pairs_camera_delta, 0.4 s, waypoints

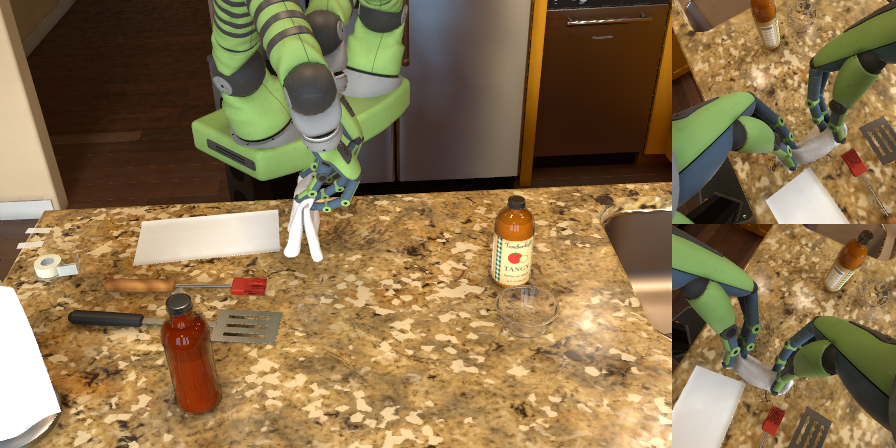R -42 -43 1365, -45 58 68, 89 33 31, 8, tips 14 23 147, 24 45 144, 6 48 144. L -38 -89 1433, -47 82 34, -88 -46 -11, 6, tips 14 -24 147, 24 -43 145, 6 -46 143. Camera 878, -6 -83 -56

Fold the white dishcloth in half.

R: position x=+4 y=+6 z=+2 rotation rx=+0.1 ry=-0.1 rz=+0.1 grip=-8 thumb thumb_x=+1 thumb_y=+15 thumb_z=+0 index index_x=-3 index_y=-10 index_z=-5 middle middle_x=-1 middle_y=-4 middle_z=-2 | L: position x=+6 y=+5 z=+3 rotation rx=+0.0 ry=+0.0 rz=+0.0 grip=-5 thumb thumb_x=+2 thumb_y=-14 thumb_z=+0 index index_x=-4 index_y=+11 index_z=-5 middle middle_x=+0 middle_y=+5 middle_z=-2
